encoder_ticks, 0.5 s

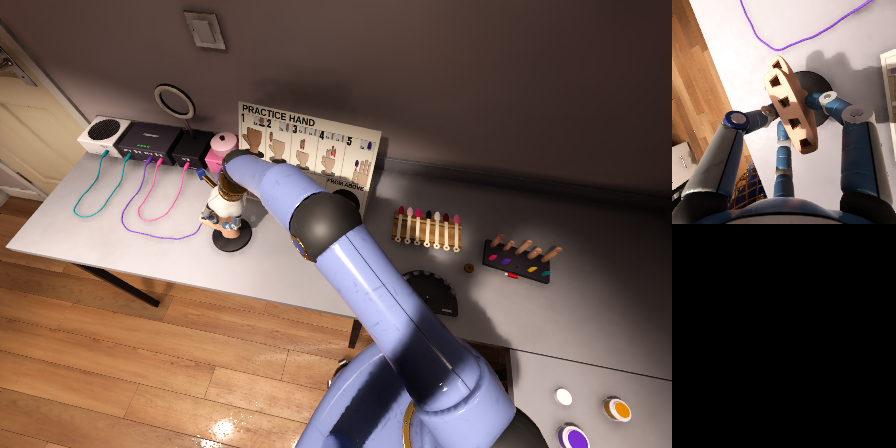R joints -72 67 1 54 30 43 85, 188 693 118, -23 41 -88, 80 -44 -41, 26, tips 0 -10 147, 31 18 147, -15 9 147. Torso joints 595. Base. Head 33 59. Camera -3 188 823, 43 28 -86, 54 -84 0
1227,2807,2055,2665,2384,2542,3016,26,0,-10,147,31,18,147,-15,9,147,595,0,0,2048,2424,2721

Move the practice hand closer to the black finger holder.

1227,2807,2054,2664,2384,2542,3016,20,0,-11,146,31,17,147,-6,3,147,595,0,0,2048,2423,2721
